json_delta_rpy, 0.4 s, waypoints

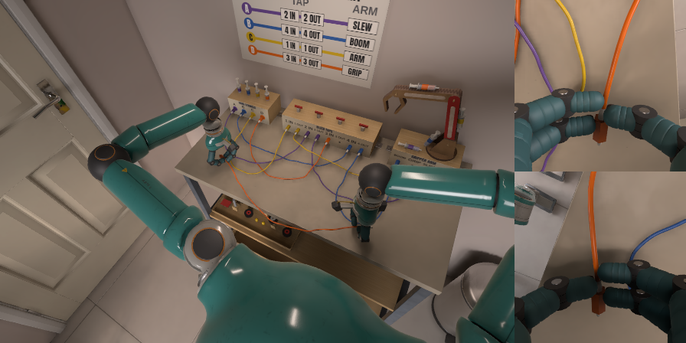R 384 -9 48, 1 1 -100, 88 48 1, 2, tips 0 -11 129, 12 6 131, -12 9 131. L 420 476 49, 1 -2 -100, -96 29 -2, 2, tips 0 11 129, 12 -5 130, -12 -10 131. Base. Camera -33 -37 826, 47 39 -79, 51 -85 -12

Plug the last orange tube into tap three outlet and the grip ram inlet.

{"right": {"position": {"x": 96.0, "y": -30.9, "z": 10.6}, "rotation": {"roll": 0.2, "pitch": -1.2, "yaw": 25.1}, "grip": 0.00, "thumb": {"thumb_x": 0.0, "thumb_y": 1.8, "thumb_z": -1.5}, "index": {"index_x": 0.0, "index_y": -1.1, "index_z": -0.5}, "middle": {"middle_x": 0.0, "middle_y": -3.4, "middle_z": -1.6}}, "left": {"position": {"x": 78.8, "y": -135.3, "z": 7.5}, "rotation": {"roll": -1.0, "pitch": -1.5, "yaw": -28.9}, "grip": 0.00, "thumb": {"thumb_x": 0.0, "thumb_y": -2.1, "thumb_z": -1.1}, "index": {"index_x": 0.0, "index_y": 0.9, "index_z": -0.4}, "middle": {"middle_x": 0.0, "middle_y": 3.4, "middle_z": -1.8}}, "base": {"forward": 0.1, "left": 0.0, "turn_left": 0.0}}
